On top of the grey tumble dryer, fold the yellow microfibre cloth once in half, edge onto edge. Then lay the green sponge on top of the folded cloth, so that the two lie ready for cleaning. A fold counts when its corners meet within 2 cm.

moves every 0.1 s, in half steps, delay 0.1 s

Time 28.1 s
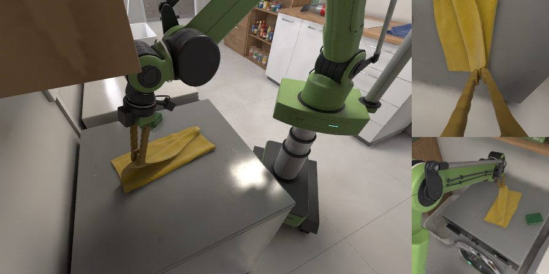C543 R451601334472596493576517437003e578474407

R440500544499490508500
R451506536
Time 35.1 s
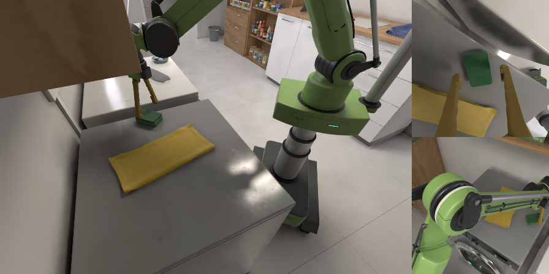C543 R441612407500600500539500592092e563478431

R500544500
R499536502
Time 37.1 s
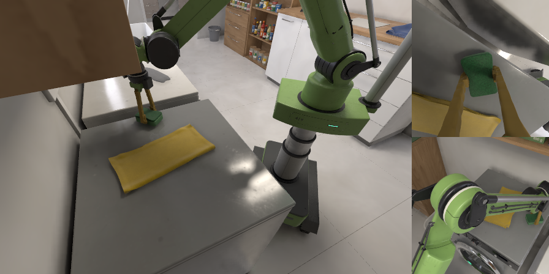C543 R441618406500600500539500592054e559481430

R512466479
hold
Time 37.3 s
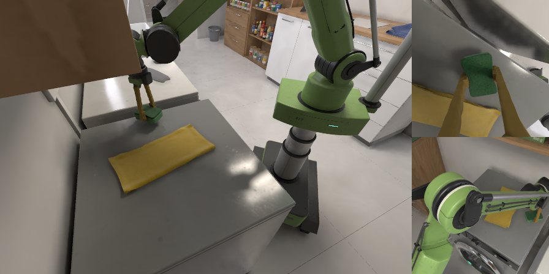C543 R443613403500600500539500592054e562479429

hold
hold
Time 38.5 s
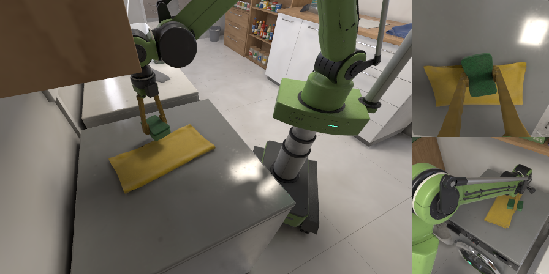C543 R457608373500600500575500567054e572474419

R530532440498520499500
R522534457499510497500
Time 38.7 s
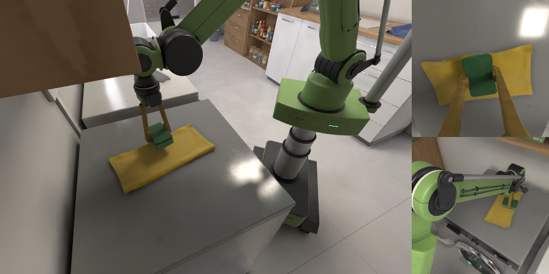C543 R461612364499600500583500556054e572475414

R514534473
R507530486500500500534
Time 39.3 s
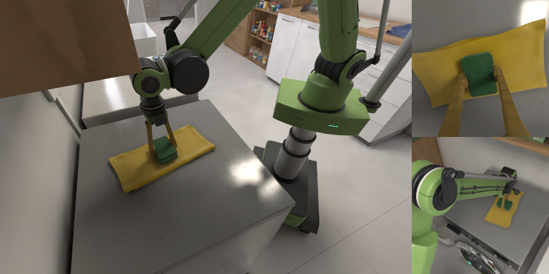C543 R464619358500600501584500554063e570477411

hold
hold
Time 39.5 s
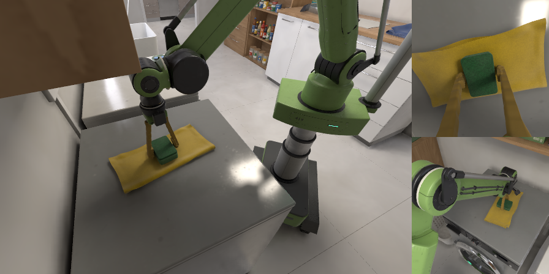C543 R464619358500600500584500554079e570477411

hold
hold
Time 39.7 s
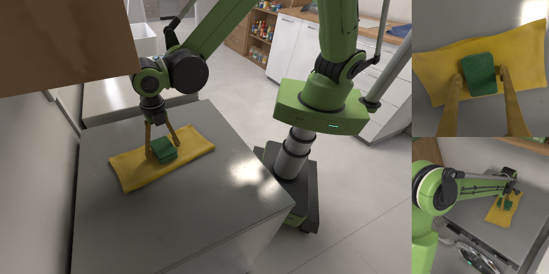C543 R464619358500600500584500554088e570477411

hold
R503474503
R507448505
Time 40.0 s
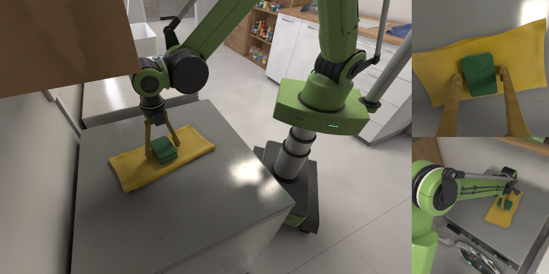C543 R464619358500600500584500554088e570477411

R518428509
R527420514
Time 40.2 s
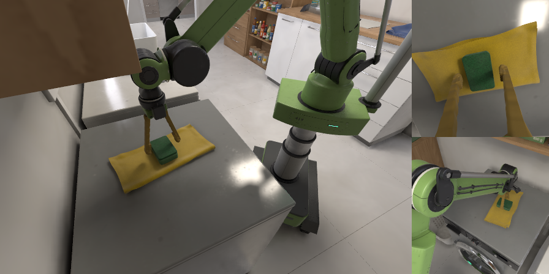C543 R466610359500600500584500554088e575473414

R545416522
R562418528
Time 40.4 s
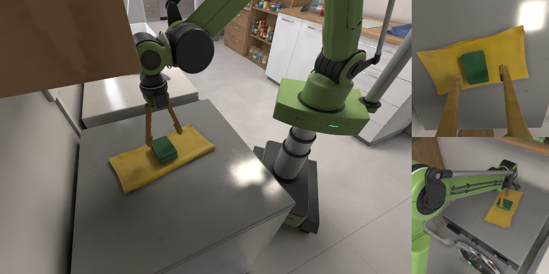C543 R468603360500600500584500554088e578471415

R568424530
R568434530
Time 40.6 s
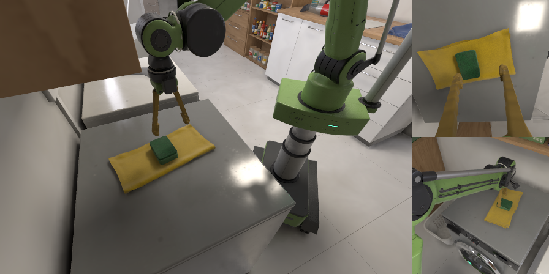C543 R475595363500600500584500554088e587466419

R558446527
R548458521
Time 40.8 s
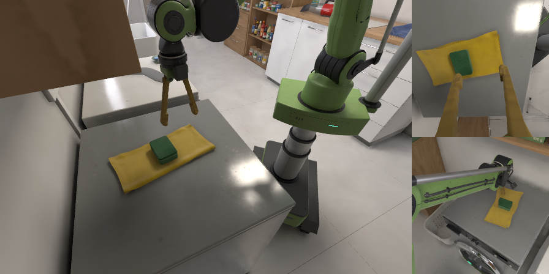C543 R482588366500600500584501554088e595462423

R527476514
hold
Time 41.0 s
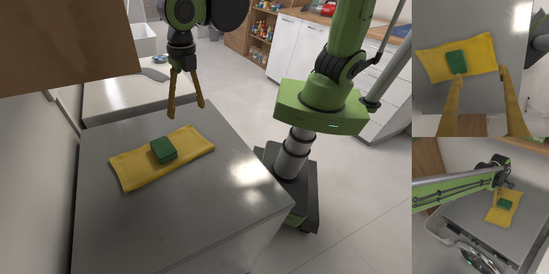C543 R487584368499600500584501554088e602459426

R501498503
hold
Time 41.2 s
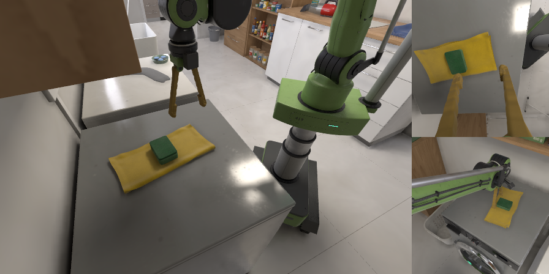C543 R487584368500600500584500554088e603459427

hold
hold
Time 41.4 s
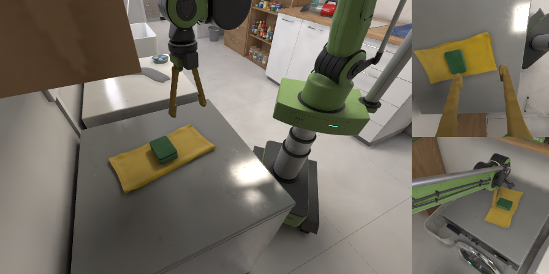C543 R487584368500600500584500554088e603459427

hold
hold
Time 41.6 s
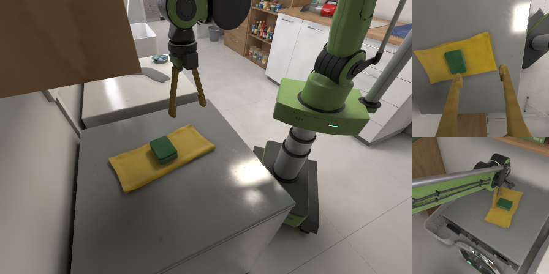C543 R487584368500600500584500554088e603459426

hold
hold
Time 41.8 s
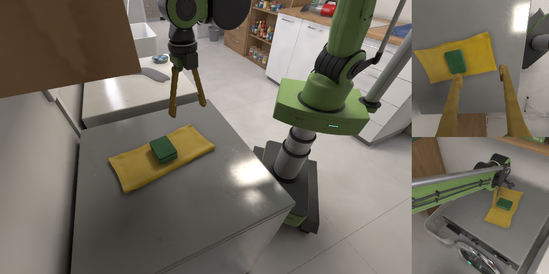C543 R487584368500600500584500554088e603459426

hold
hold
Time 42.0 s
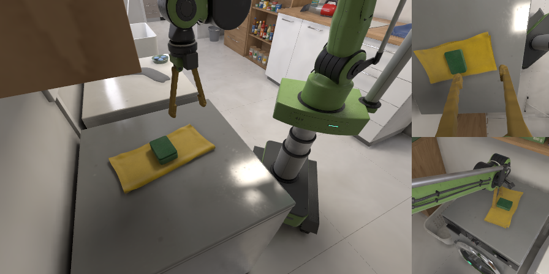C543 R487584368500600500584500554088e603459426

done
